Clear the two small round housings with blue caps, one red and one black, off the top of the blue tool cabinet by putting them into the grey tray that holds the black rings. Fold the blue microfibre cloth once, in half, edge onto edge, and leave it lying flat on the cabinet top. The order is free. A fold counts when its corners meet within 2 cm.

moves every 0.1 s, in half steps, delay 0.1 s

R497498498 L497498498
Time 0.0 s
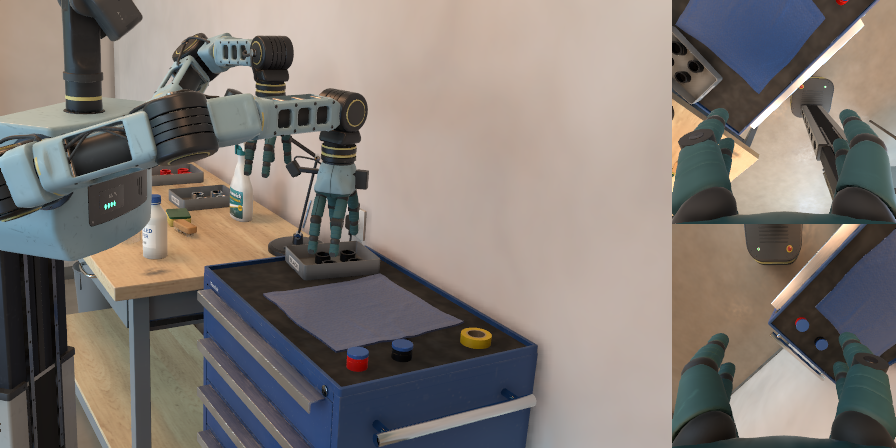C516 R501606592500600500528500596112t519434631i519566631m481566631r481434631e443553542 L467591661500600500472500404112t519566631i519434631m481434631r481566631e422547721

Le512514504
Le530536510
R496500499 Le542554515
Le549562512
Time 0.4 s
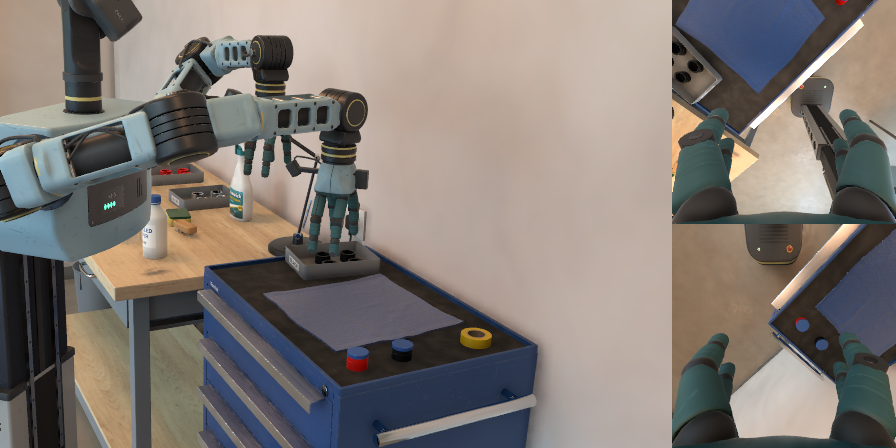C516 R501606592500600500528500596112t519434631i519566631m481566631r481434631e443553542 L467591660500600500472500404112t519566631i519434631m481434631r481566631e425552722

R494502498500496500500t500512500i500488500m500488500r500512500 L497514500t500488500i500512500m500512500r500488500
R488504493500486497500 L497536500
R479508488499476494500t500511500i500489500m500489500r500511500 L500566497t500489500i500511500m500511500r500489500e527568508
R471514485498466493500t500510499i500490499m500490499r500510499 L506590489t500489499i500510499m500510499r500490499e517554508
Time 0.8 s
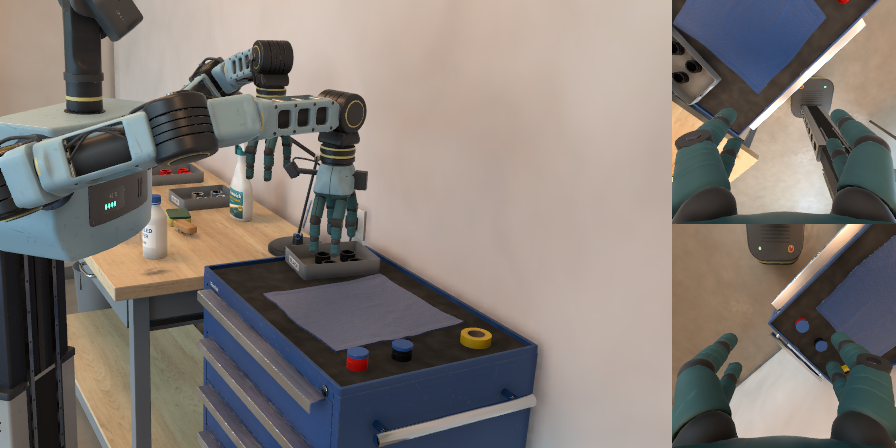C516 R500607592501600500522500598092t519446631i519555632m481555632r481445632e443553539 L468596661500600500472499404093t519554631i519445631m481445631r481555631e431563724

R468516483498460493500t500511500i500490500m500490500r500510500 L520604480501498498500t500489500i500511500m500511500r500489500e533564500
R466518481498456493500t500511500i500489500m500489500r500511500 L538608471501494498500t500489500i500511500m500511500r500489500e565612485
R466520481499454492500t500512500i500489500m500489500r500511500 L559598460498488499500t500488500i500512500m500512500r500488500e590648459
R466522481496452492500t500511500i500489500m500489500r500511500 L577584446498480499500t500488500i500511500m500511500r500489500e599644437
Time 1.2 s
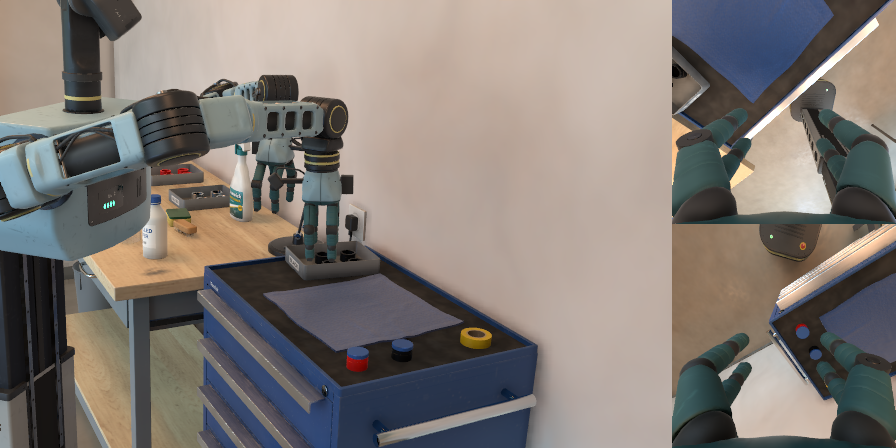C516 R495610589505600499501501600071t519457631i519545631m481545631r481455631e442552534 L472612658499600500474500403071t519543631i519455631m481455631r481545631e436572724

R466520481496452492500t500512500i500489500m500489500r500511500 L589570435501476498500t500494500i500511500m500511500r500489500e596616425
R463518482496452492500t500512500i500489500m500489500r500511500 L592560430502476497500t500495500i500505500m500505500r500495500e589590415
R462518481498454493500t500512500i500488500m500488500r500512500 L595554429502478497500t500497500i500505500m500505500r500495500
R462520481498454493500t500506500i500488500m500488500r500512500 L597552431501478496500t500496499i500506499m500506499r500494499
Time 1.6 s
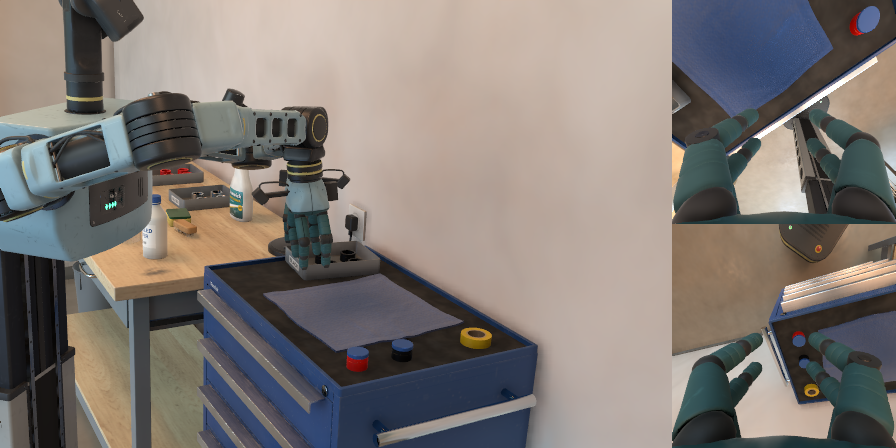C516 R491614587511599499472504596044t519472631i519532632m481532632r481468632e439551526 L487624648498600499487499401051t519533631i519466631m481466631r481534631e452594713

R463520482498454493500t500504500i500494500m500494500r500506500 L598552432501478496500t500488497i500519496m500519496r500481496
R465520483498454493500i500498499m500498499r500502499 L598554432501478496500t500495499i500507499m500507499r500493499
R465520483496454492500t500506499i500493498m500493498r500507498 L600554433501478496500t500503501i500497501m500497501r500503501
R465520483497454490500t500501500i500498500m500498500r500502500 L600552433501478496500
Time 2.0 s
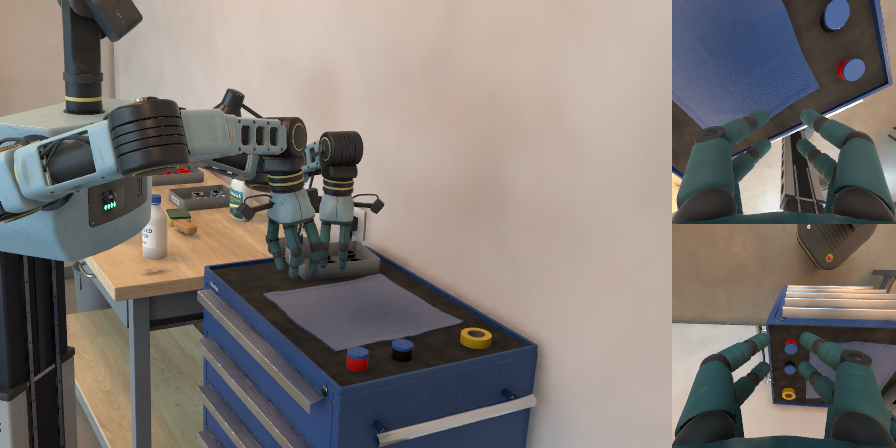C516 R485617584516599502448507585030t519478631i519524631m481524631r481476631e437552519 L504633636498600500500500400032t519525630i519477630m481477630r481523630e463603698

R463520482497452490500t500499500 L600552433501476496500
R463520482498452493500 L597552433499474494500i500497500m500497500r500503500
R465520480498452493500 L593550435499478494500
R465520480498454493500 L589546440
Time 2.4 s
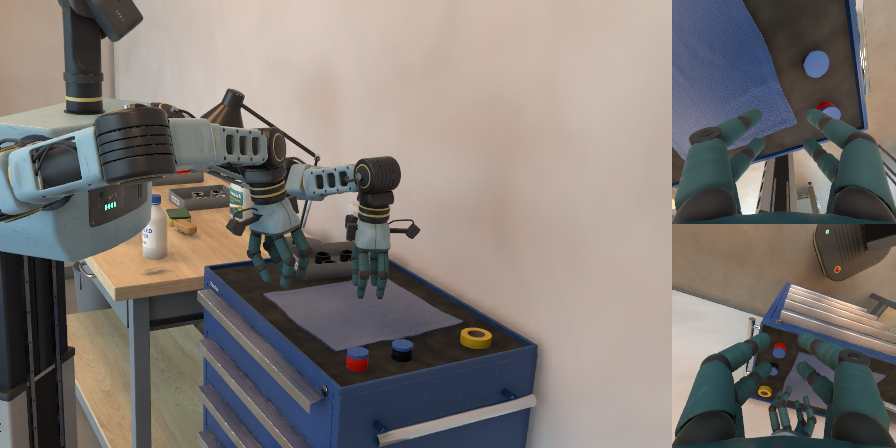C516 R479621581520598506425512564028t519478631i519522631m481522631r481478631e433554510 L523643623499600500515501401046t519531631i519469631m481469631r481531631e472605678

R463520482496454492500 L579538447
R465520483496454492500 L562528459
R465520483496454492500 L541518473500498497500
R465520483499454492500e474510465
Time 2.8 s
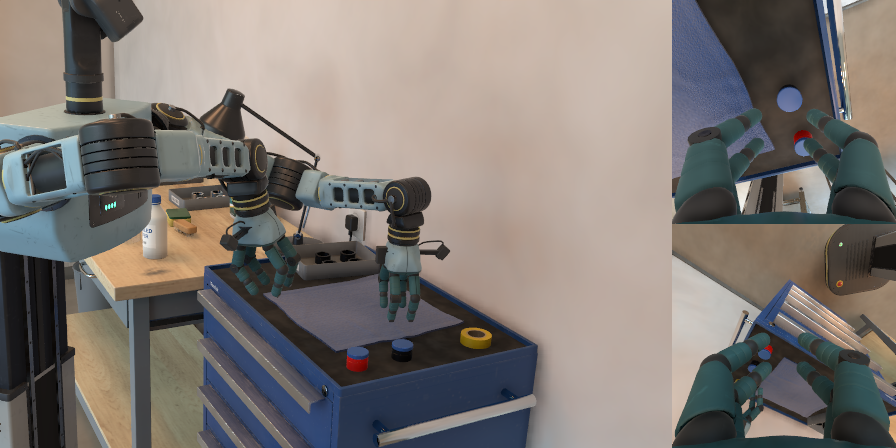C516 R474624578523597509412516545028t519478631i519522631m481522631r481478631e430556506 L534649616499600501517501401046t519531631i519469631m481469631r481531631e476602666

R465520483497452490500
R465518483497452490500 L500500503
R467518484496454492500
R469518484498458493500
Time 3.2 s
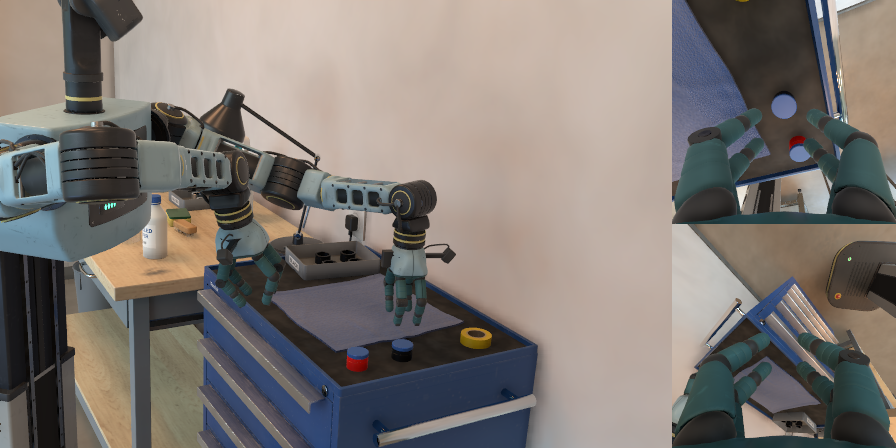C516 R469628575525596515404522518028t519478631i519522631m481522631r481478631e425557500 L536649615500600500518500402046t519531631i519469631m481469631r481531631e476601662

R474516488496464495500
R477512490498472496500 L497500500
R484508495500482497500
hold
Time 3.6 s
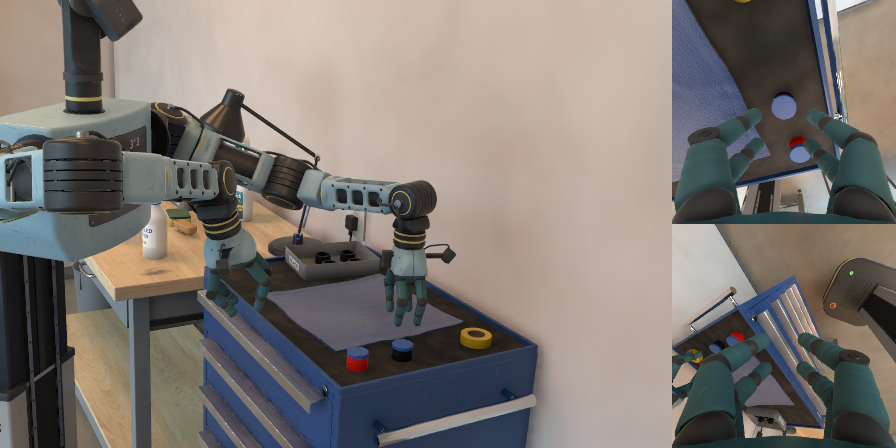C516 R465630573525595518403526498028t519478631i519522631m481522631r481478631e421560495 L536650615500600500518500402046t519531631i519469631m481469631r481531631e476601663

R496502499500496500500
hold
hold
hold
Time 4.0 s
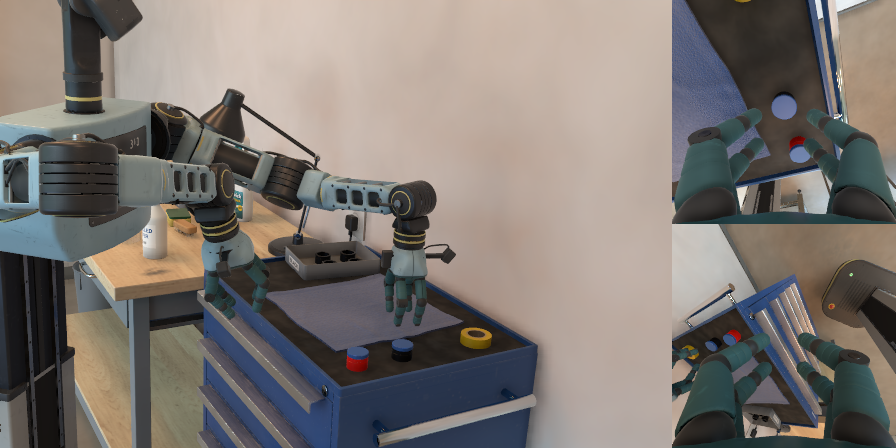C516 R464631573524595519403526496028t519478631i519522631m481522631r481478631e421561494 L536650615500600500518500402046t519531631i519469631m481469631r481531631e476601663

hold
hold
R496498502
R494498501 L494496501
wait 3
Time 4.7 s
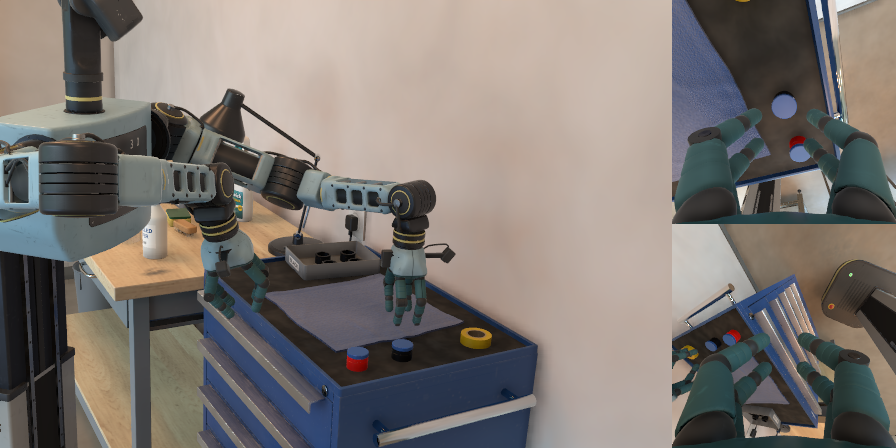C516 R464631573524595519403526496028t519478631i519522631m481522631r481478631e420560494 L536649615500600500518500402046t519531631i519469631m481469631r481531631e476601663

hold
L499520502
L500542500
L500566500
L500574500
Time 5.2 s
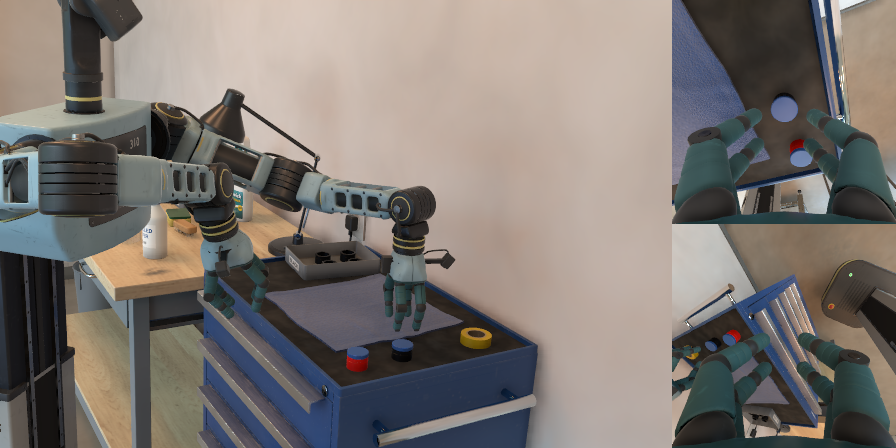C516 R464631573524595519403526496028t519478631i519522631m481522631r481478631e420560494 L536654615500600500518501402046t519531631i519469631m481469631r481531631e476602662

L500568500
L499552502
L499530502
L497514500
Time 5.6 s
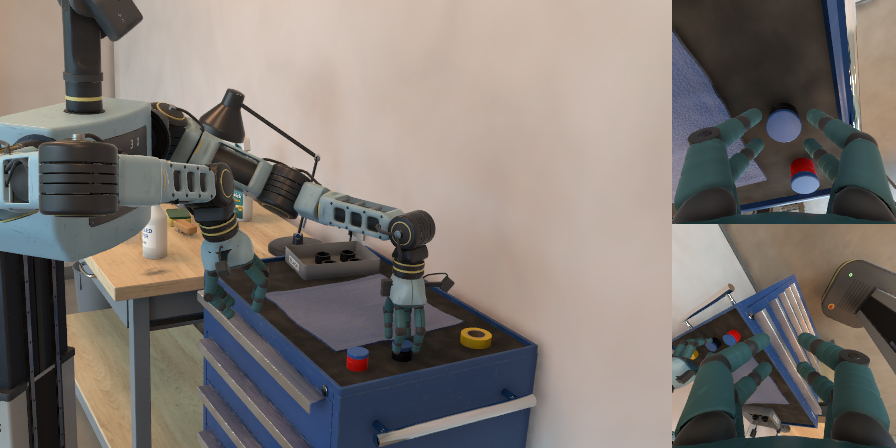C516 R464631573524595519403526496028t519478631i519522631m481522631r481478631e420560494 L537665615499600500518501402046t519531631i519469631m481469631r481531631e475605660

hold
hold
hold
Lt500495500i500505500m500505500r500495500
hold
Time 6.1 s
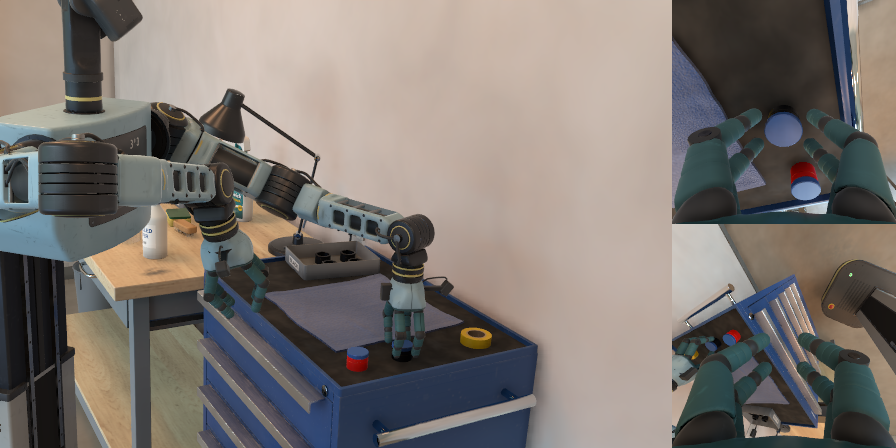C516 R464631573524595519403526496028t519478631i519522631m481522631r481478631e420560494 L537666615500600500518500402046t519531631i519469631m481469631r481531631e474606660

Lt500495500i500505500m500505500r500495500
Lt500495500i500505500m500505500r500495500
Lt500495500i500505500m500505500r500495500
Lt500495500i500505500m500505500r500495500
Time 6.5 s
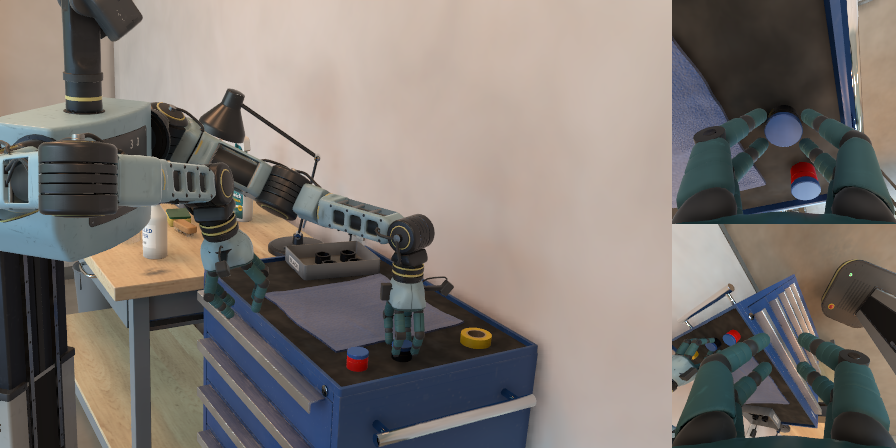C516 R464631573524595519403526496028t519478631i519522631m481522631r481478631e420560494 L537666615500600500518500402033t519524631i519475631m481475631r481525631e474606660

Lt500495500i500505500m500505500r500495500
Lt500495500i500505500m500505500r500495500
Lt500495500i500505500m500505500r500495500
Lt500500499i500501500m500500499r500498500
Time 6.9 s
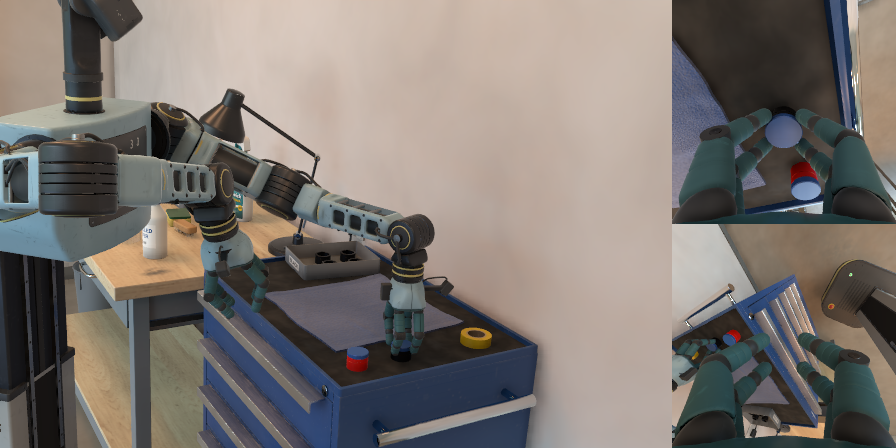C516 R464631573524595519403526496028t519478631i519522631m481522631r481478631e420560494 L537666615500600500518500402024t519519631i519480631m481480631r481520631e474606660

Lt500496498i500506498m500506498r500495498
Lt500492497i500512496m500512496r500489496
Lt500489496i500516494m500516494r500486494
Lt500490497m500515495
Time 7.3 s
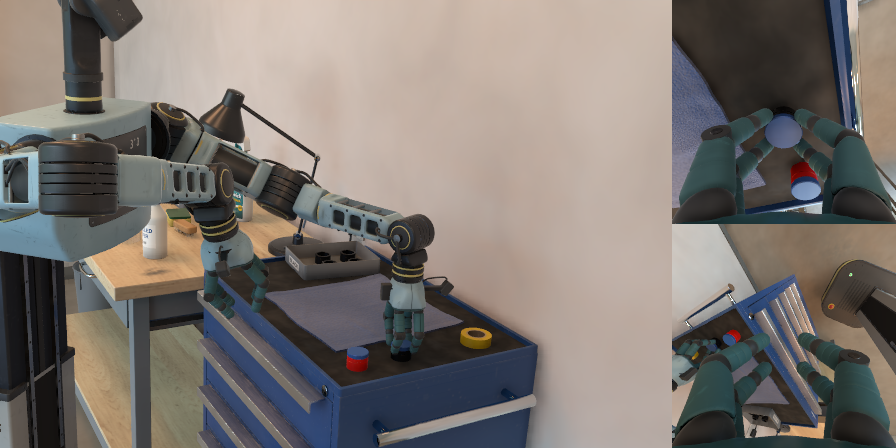C516 R464631573524595519403526496028t519478631i519522631m481522631r481478631e420560494 L537666615500600500518500402021t519518631i519481631m481481631r481518631e474606660

Lt500491497r500487495
Lt500493498i500512496m500511496r500490497
Lt500495499i500510497m500509497r500492498
hold
Lr500491497
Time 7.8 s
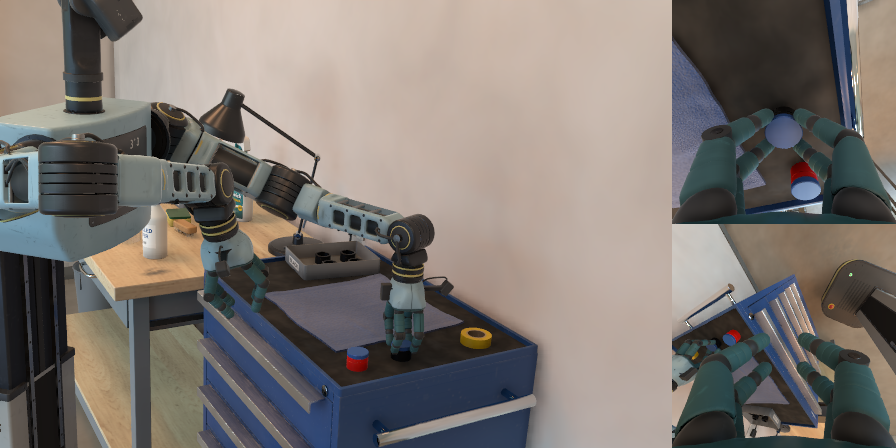C516 R464631573524595519403526496028t519478631i519522631m481522631r481478631e420560494 L537666615500600500518500402020t519518630i519482631m481482630r481518631e474606660

L496484502t499494498i500509497
L496460502
L496428505
L493398512
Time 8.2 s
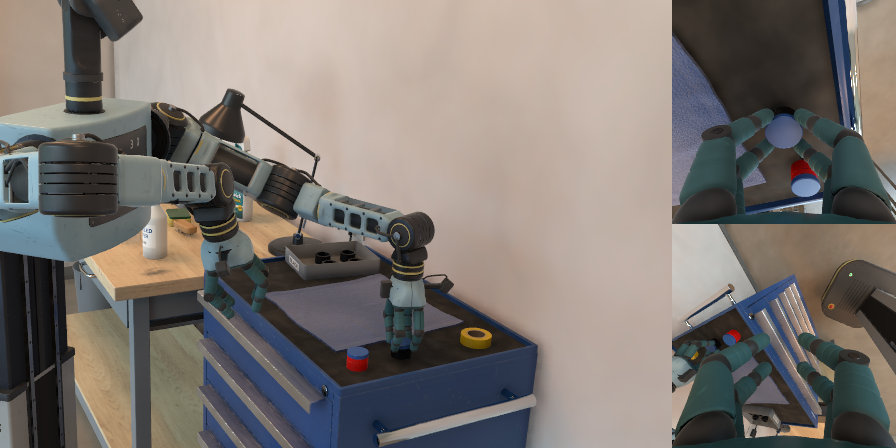C516 R464631573524595519403526496028t519478631i519522631m481522631r481478631e420560494 L537664615500600500518500402020t519518631i519482631m481482630r481518631e475605661

L483396535500498500500t500493498i500511496m500510497r500489496
L467414568500496500500t500492497i500512495m500512496r500488495
L453446600500494500500t500491497i500514495m500513495r500486495
L446474622499494502500r500487495e463514616
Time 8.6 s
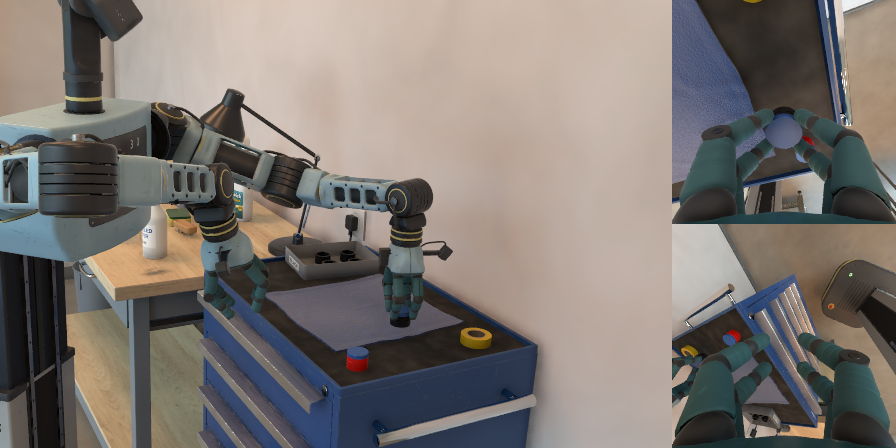C516 R464631572524595519403526496028t519478631i519522631m481522631r481478631e420561494 L535648620501600500519500402020t519518631i519482631m481482630r481518630e475601669

L442490630500494503500
L441498632500494503500
L442500630500492503500
L442500630500492503500
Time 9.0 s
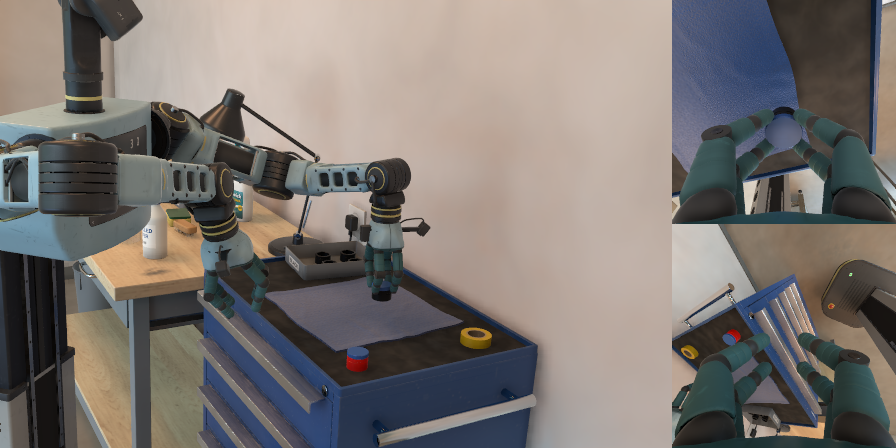C516 R464631573524595519403526496028t519478631i519522631m481522631r481478631e420560494 L526645641501600500522499402020t519517630i519482631m481482630r481518630e468603690

L442500630500492503500
L440500630502494501500
L440502630502494501500
L440500630500494503500
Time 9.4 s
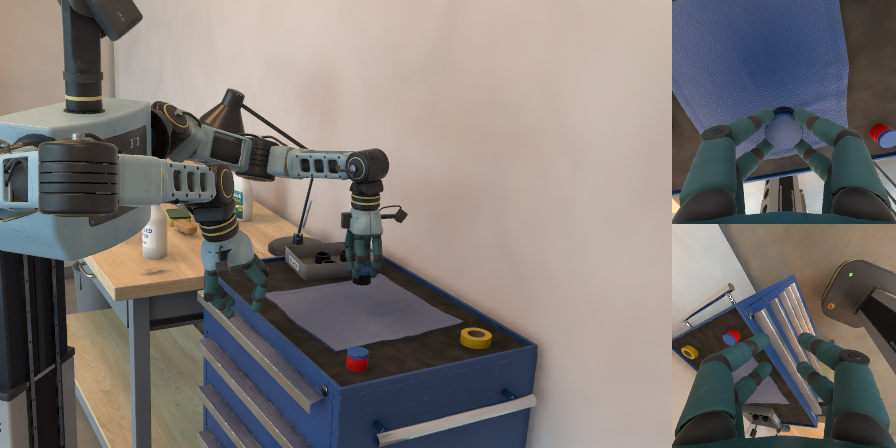C516 R464631573524595519403526496028t519478631i519522631m481522631r481478631e420560494 L517645662501600499527499404020t519517630i519482631m481482630r481518630e455598709

L442500630500492503500
L442498630500492503500
L441498629502492501500
L442498627502494501500
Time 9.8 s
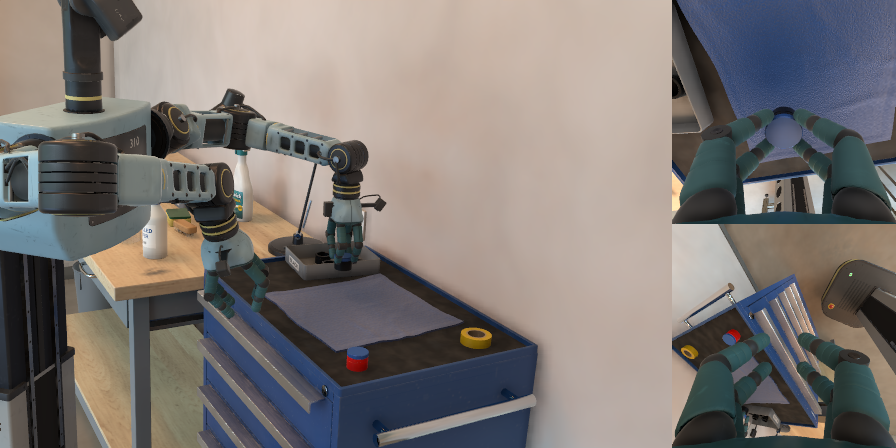C516 R464631573524595519403526496028t519478631i519522631m481522631r481478631e420561494 L507646684501600500530499405020t519517630i519482631m481482630r481518630e440582722

L442498627502492501500
L442502627500492500500
L445508624500492500500
L447518618t499495499i501509497m501508498r501491498
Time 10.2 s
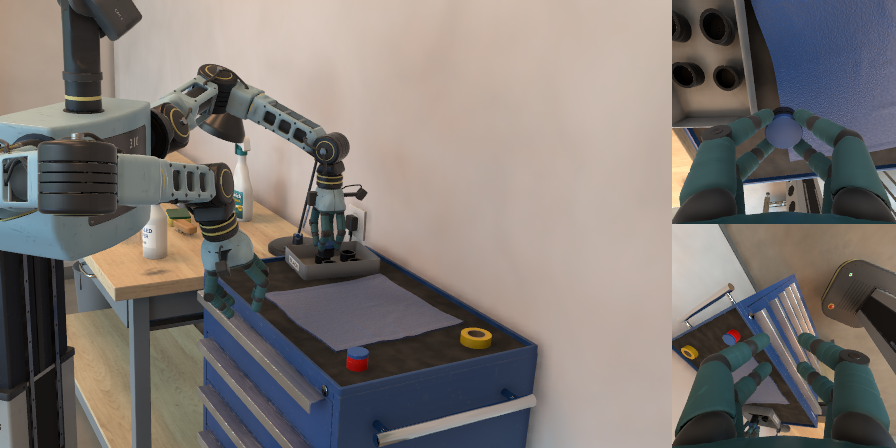C516 R464631573524595519403526496028t519478631i519522631m481522631r481478631e420561494 L496646709500600500535500406020t519517630i519482631m481482630r481518630e426559724

L454524601i501509497m501508498
L463526577i501509497r501491497
L475520549t500493497i501511496m501510496r501489496
L486512525t500492497i501512496m501512496r501488495
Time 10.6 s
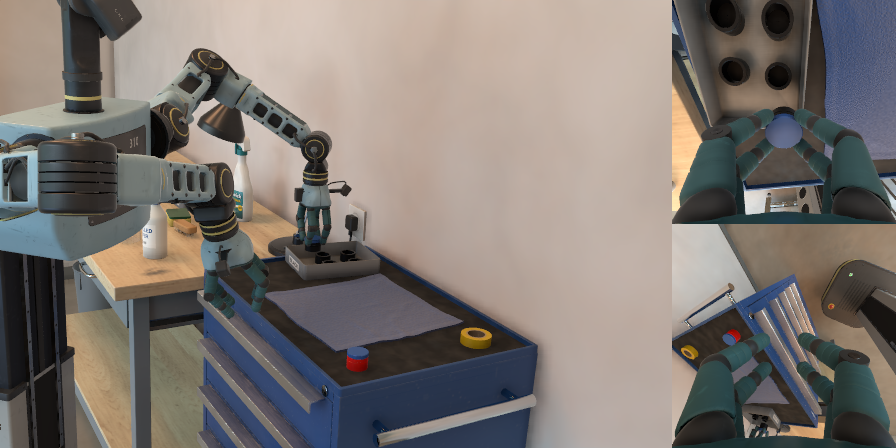C516 R464631573524595519403526496028t519478631i519522631m481522631r481478631e420561494 L490650724500600499536499407020t519518631i519482631m481482631r481518631e423556724

Li501513495m501513495r501487495
Li501513495r501488495
Lt499495499i501509497m501509497r501492497
Li501509497m501509498r501491497
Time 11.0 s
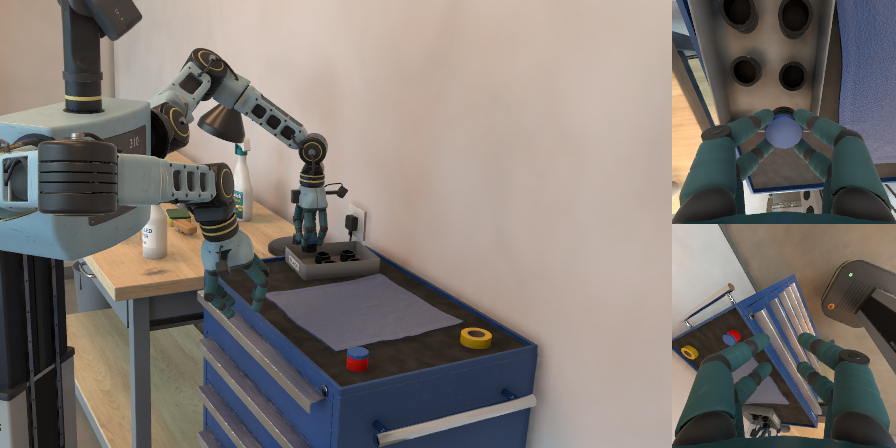C516 R464631573524595519403526496028t519478631i519522631m481522631r481478631e420561494 L488651727500600500536500407020t519517630i519482630m481482630r481517631e423556724

Li501509497m501508497r501491497
Lt500494498i501509497m501509497r501491497
hold
L498498496
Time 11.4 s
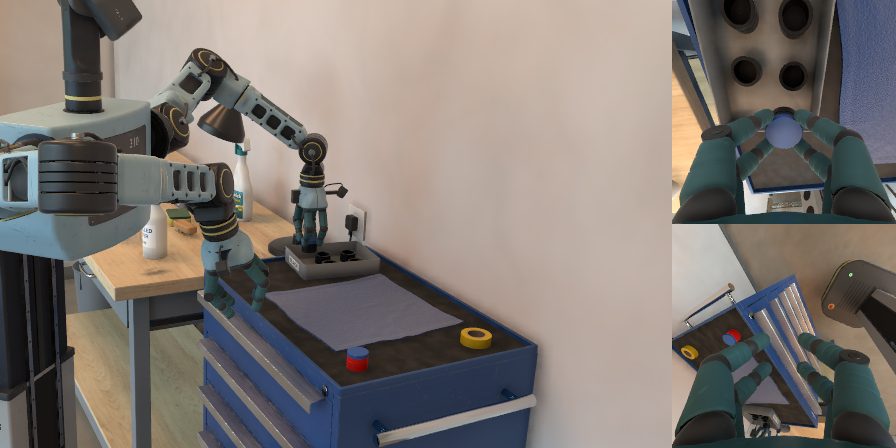C516 R464631573524595519403526496028t519478631i519522631m481522631r481478631e420561494 L488651728500600500536500407020t519518631i519482630m481482631r481518631e423556724

hold
hold
hold
L497512498
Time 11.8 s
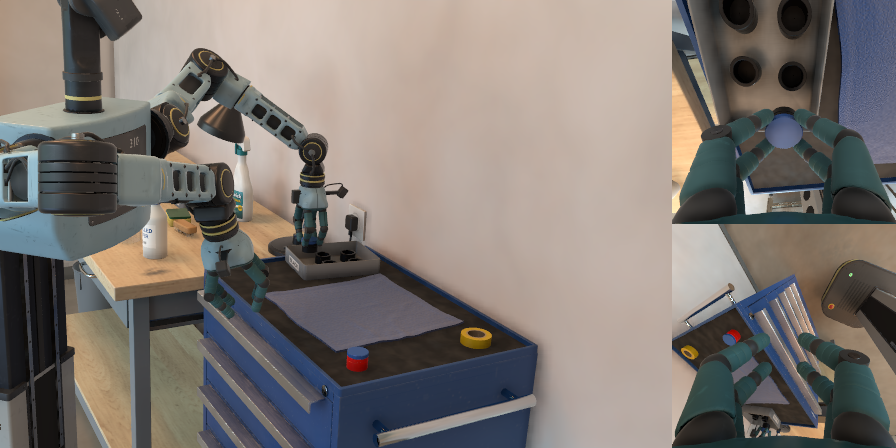C516 R464631573524595519403526496028t519478631i519522631m481522631r481478631e420561494 L489651727500600500536500407020t519518631i519482631m481482631r481518631e423556724

L497528500
L497544500
L497548500
L498548499
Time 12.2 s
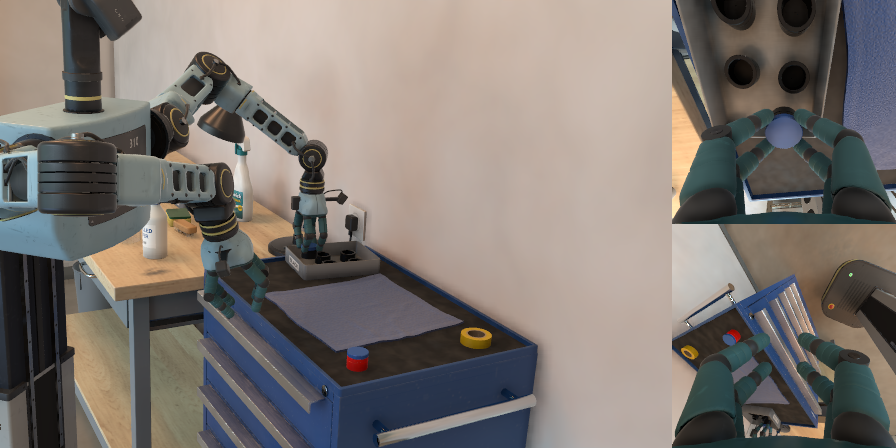C516 R464631573524595519403526496028t519478631i519522631m481522631r481478631e420561494 L489657727500600500536500407020t519518631i519482631m481482631r481518631e425558724

L496542499t499493498i501511497m501510497r501489497
L497534498t499494498i501509497m501509497r501491497
L497522498i501509497m501509497r501491497
L498512499i501509497m501509497r501491497
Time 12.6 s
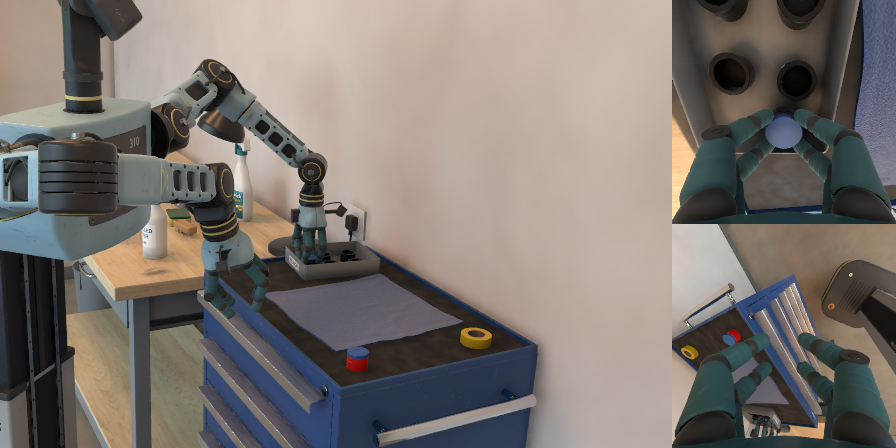C516 R464631573524595519403526496028t519478631i519522631m481522631r481478631e420561494 L489664727500600500536500407020t519518631i519482631m481482631r481518631e427563725

Li501509497m501509497r501491497
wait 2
Lt500497500i500505499m500504499r500495499
Lt500499500i500501500m500500499r500501500
Lt500502500i500498500m500498500r500502500
L497500498t500504500i500496500m500496500r500504500
hold
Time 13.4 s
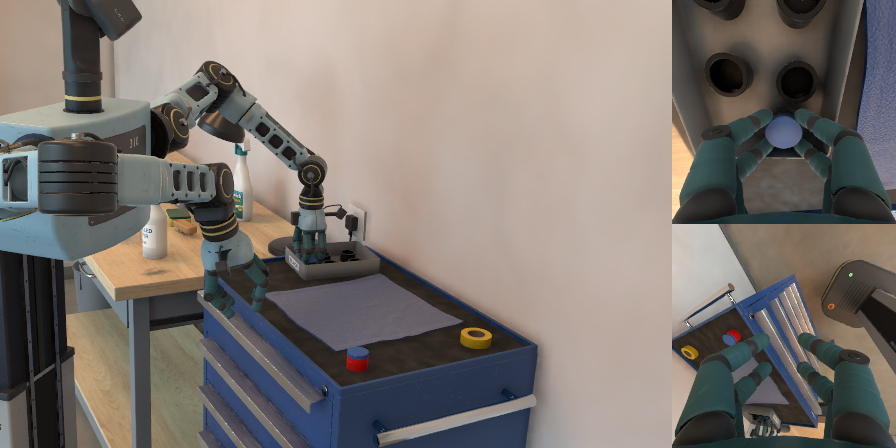C516 R464631573524595519403526496028t519478631i519522631m481522631r481478631e420561494 L489665727500600500536500407023t519519631i519480631m481480630r481519631e428563725

Lt500503500i500497500
Lr500502500
hold
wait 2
L498484499
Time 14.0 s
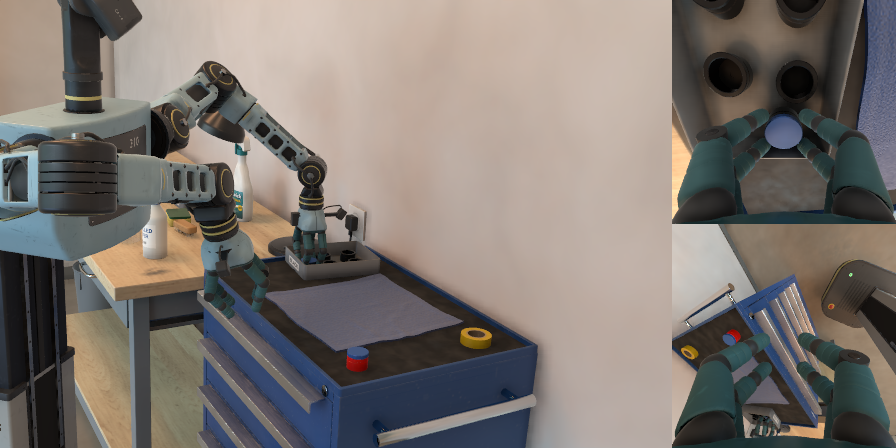C516 R464631573524595519403526496028t519478631i519522631m481522631r481478631e420561494 L489665727500600500536500407030t519523631i519477631m481477631r481523631e428563725

L498458499
L498424493e474468498
L499396482
L504396455t500501500m500499500
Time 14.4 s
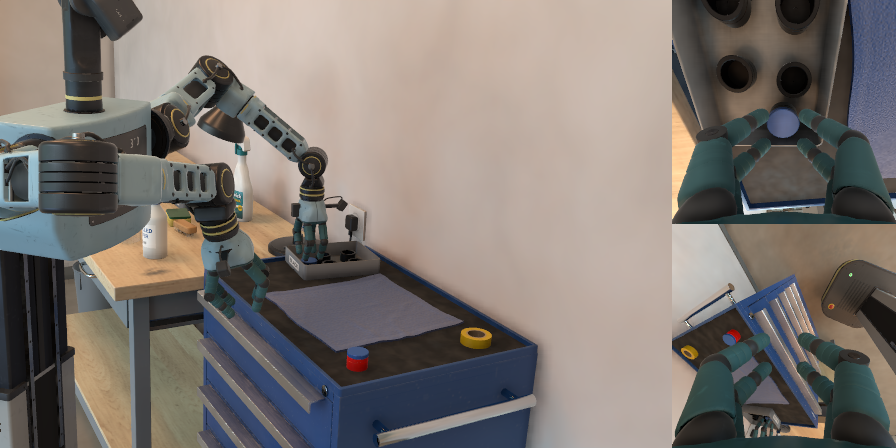C516 R464631573524595519403526496028t519478631i519522631m481522631r481478631e420561494 L489657727500600500536500407031t519523631i519477631m481477631r481523631e426560725

L514420417500502500500
L522452386r500501500
L527478367499504502500
L528494360
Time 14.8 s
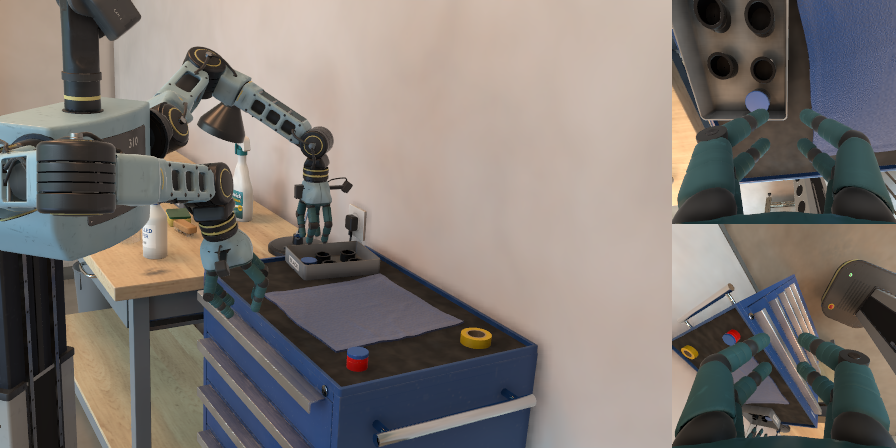C516 R464631573524595519403526496028t519478631i519522631m481522631r481478631e420561494 L491645713501600501535500406031t519524631i519477631m481476631r481524631e423555724

L526500358
L525500357498502499500
L525498357498504499500
L526498358
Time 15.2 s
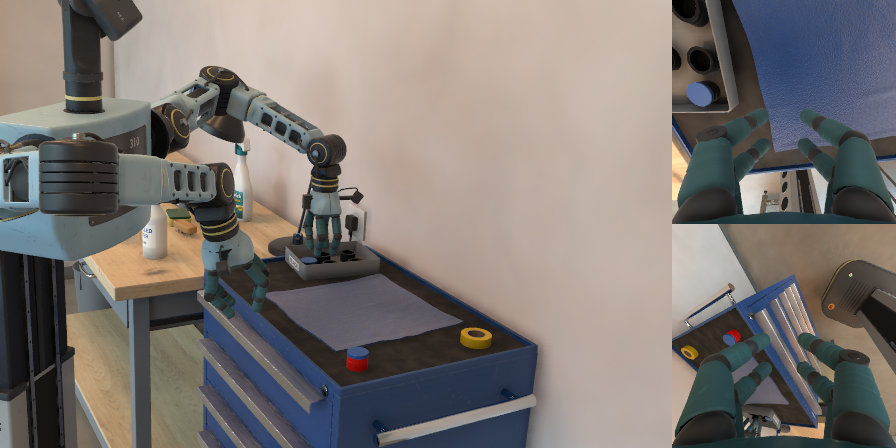C516 R464631573524595519403526496028t519478631i519522631m481522631r481478631e421561494 L497645689500600500534501406032t519524631i519477631m481476631r481524631e431565725

L526500358
L528500360500502500500e585652436
L527500357
L529498355501504498500
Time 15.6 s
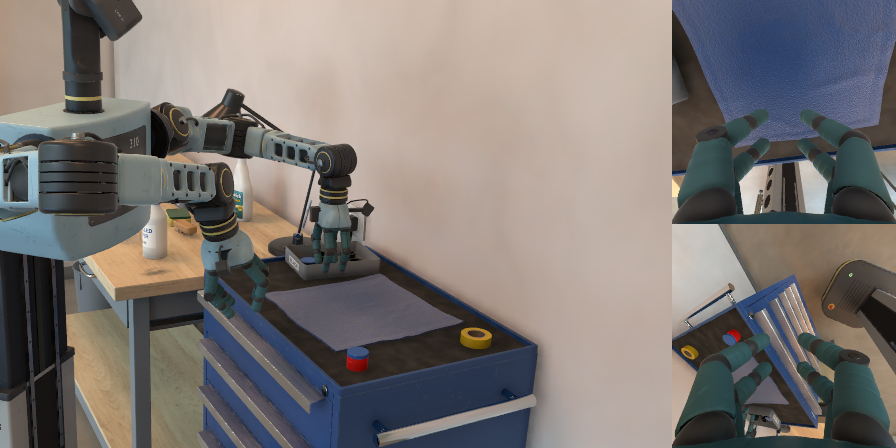C516 R464631573524595519403526496028t519478631i519522631m481522631r481478631e420561494 L502645666499600500533500405032t519524631i519476631m481476631r481524631e443590719

L526498356500504497500
L526500356500504497500e580550393
L523500356498504499500e576526392
R497498500 L525500357498504499500e574502391
